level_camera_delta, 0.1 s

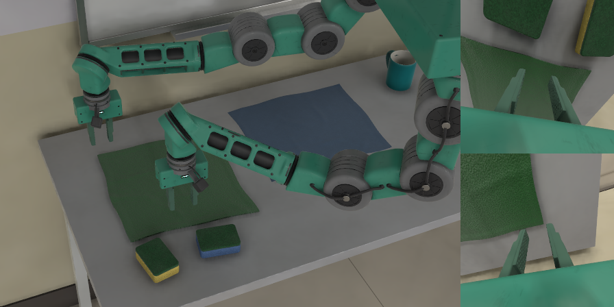R -293 1295 1492, 0 100 0, -93 0 -36, 34. L -75 1290 1267, 1 100 1, -94 1 -34, 44. Base. Camera 1356, 2 66 75, 100 -3 0

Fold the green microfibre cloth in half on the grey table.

R499501500 L450499480500500501490 B500500500
